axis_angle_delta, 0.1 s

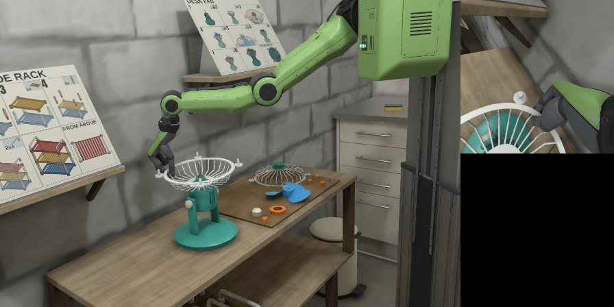R 662 -241 207, -33 17 -93, 84 -40 -37, 0, tips 15 42 123, 23 50 126, 7 49 124, -10 43 56. Base. Camera 677 1018 613, -16 -95 -27, -98 18 -7

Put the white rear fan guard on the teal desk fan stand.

position: 0.0 0.1 0.3; rotation: 0.02 0.00 1.00 0.5; gripper: 0.0; thumb: 0.1 1.3 -0.5; index: -0.2 -0.9 -0.4; middle: -0.1 -0.7 -0.4; ring: 0.0 0.0 0.0
base: 0.0 0.0 0.0
